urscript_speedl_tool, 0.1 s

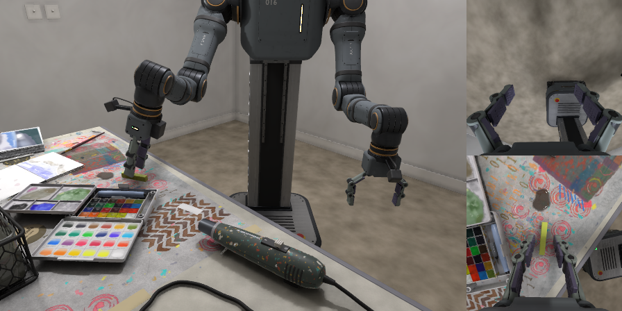R -243 361 744, -31 95 9, 28 0 96, 36. L 366 479 751, 0 100 0, -100 0 3, 106. Camera 1140, 0 41 91, 100 0 0

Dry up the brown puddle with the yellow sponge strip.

speedl(in_tool([0.000, 0.000, 0.015, 0.00, 0.00, 0.00]), a=5) # right
rq_move(168) # right
speedl(in_tool([0.000, 0.000, 0.000, 0.00, 0.00, 0.00]), a=5) # left
rq_move(0) # left
